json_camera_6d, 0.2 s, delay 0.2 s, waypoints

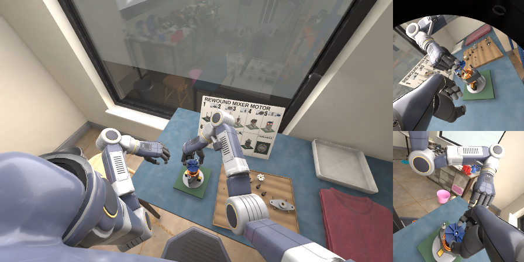R -17 144 647, 1 83 56, -100 2 -2, 24, tips 15 20 124, 15 73 125, 6 44 68, -10 42 60, -21 40 55. L -159 140 674, 20 59 78, -97 23 7, 19, tips 15 -30 125, 21 -64 125, 4 -65 126, -12 -65 122, -28 -67 109. Base. Camera 764, 0 -63 -77
{"right": {"position": [-0.017, 0.144, 0.647], "rotation": [0.025, 0.555, -0.831, -1.000, 0.020, -0.017], "gripper": 0.024, "thumb": [0.015, 0.020, 0.124], "index": [0.015, 0.073, 0.125], "middle": [0.006, 0.044, 0.068], "ring": [-0.010, 0.042, 0.060], "little": [-0.021, 0.040, 0.055]}, "left": {"position": [-0.159, 0.140, 0.674], "rotation": [0.137, 0.770, -0.624, -0.969, 0.233, 0.075], "gripper": 0.019, "thumb": [0.015, -0.030, 0.125], "index": [0.021, -0.064, 0.125], "middle": [0.004, -0.065, 0.126], "ring": [-0.012, -0.065, 0.122], "little": [-0.028, -0.067, 0.109]}, "base": [0.000, 0.000, 0.000]}

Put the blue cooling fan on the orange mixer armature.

{"right": {"position": [-0.018, 0.148, 0.651], "rotation": [0.025, 0.555, -0.831, -1.000, 0.020, -0.017], "gripper": 0.008, "thumb": [0.016, 0.025, 0.123], "index": [0.016, 0.067, 0.124], "middle": [0.006, 0.044, 0.068], "ring": [-0.011, 0.042, 0.060], "little": [-0.021, 0.040, 0.055]}, "left": {"position": [-0.159, 0.140, 0.673], "rotation": [0.148, 0.769, -0.622, -0.969, 0.240, 0.066], "gripper": 0.019, "thumb": [0.015, -0.030, 0.125], "index": [0.021, -0.064, 0.125], "middle": [0.004, -0.064, 0.126], "ring": [-0.012, -0.066, 0.122], "little": [-0.027, -0.067, 0.109]}, "base": [0.000, 0.000, 0.000]}
